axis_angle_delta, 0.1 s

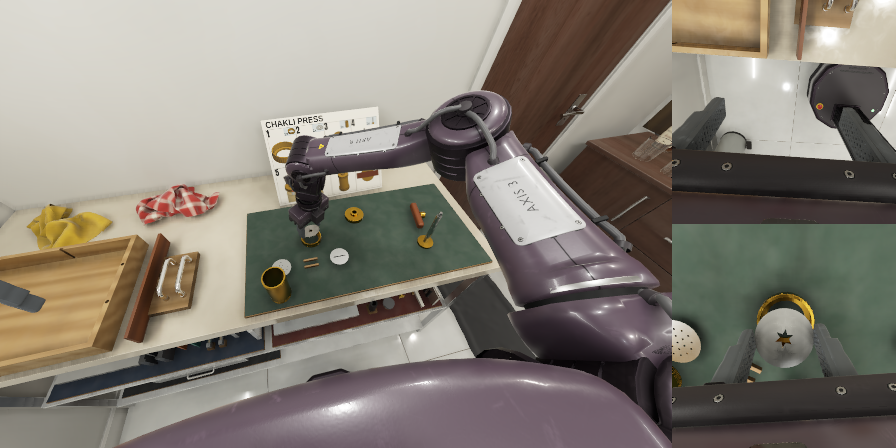R 569 -23 77, 9 6 -99, 58 -81 0, 55. L 341 473 292, 0 0 -100, 0 -100 0, 110. Base. Head -12 51. Camera 130 -13 632, 61 -13 -78, -21 -98 0

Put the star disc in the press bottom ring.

right position: 0.0 0.0 -0.2; gripper: 4.6
left position: 0.0 0.0 0.0; rotation: 0.58 -0.81 0.03 0.1
base: 0.0 0.0 0.0
head: 0.2 0.0
